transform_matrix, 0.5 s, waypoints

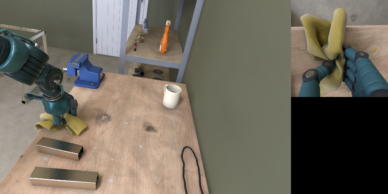R 563 -200 28, 34 1 -94, 94 2 34, 0, tips 0 -13 143, 35 -4 144, 12 4 148, -12 2 147, -35 -4 144. Camera 10 -494 552, 83 -1 -56, 7 -99 13
matrix: -0.026 0.941 0.338 0.563 1.000 0.024 0.012 -0.200 0.003 0.338 -0.941 0.028; gripper: 0.000; thumb: 0.000 -0.013 0.143; index: 0.035 -0.004 0.144; middle: 0.012 0.004 0.148; ring: -0.012 0.002 0.147; little: -0.035 -0.004 0.144

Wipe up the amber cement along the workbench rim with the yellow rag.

matrix: -0.026 0.941 0.337 0.563 1.000 0.024 0.011 -0.200 0.003 0.338 -0.941 0.024; thumb: 0.000 -0.004 0.140; index: 0.035 -0.004 0.145; middle: 0.012 -0.005 0.144; ring: -0.012 -0.005 0.145; little: -0.035 -0.005 0.145
